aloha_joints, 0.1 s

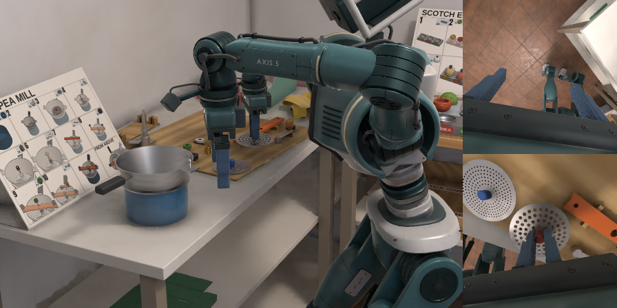R joints 117 115 -114 135 -98 98 18, 235 -424 928, 0 0 -100, 9 -100 0, 15. L joints -20 127 37 108 127 -89 37, 382 303 1136, 0 0 -100, 0 -100 0, 110. Torso joints 380. Base. Camera 469 1555 1658, -8 -93 -37, -100 9 -3
[-0.346, 2.218, 0.645, 1.893, 2.208, -1.561, 0.641, 1.00, 2.040, 2.001, -1.995, 2.361, -1.702, 1.712, 0.306, 0.14, 0.380, 0.000, 0.000, 0.000]

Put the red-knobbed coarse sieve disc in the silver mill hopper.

[-0.347, 2.218, 0.645, 1.893, 2.207, -1.561, 0.640, 1.00, 2.047, 1.970, -1.992, 2.360, -1.684, 1.715, 0.335, 0.00, 0.381, 0.000, 0.000, 0.000]
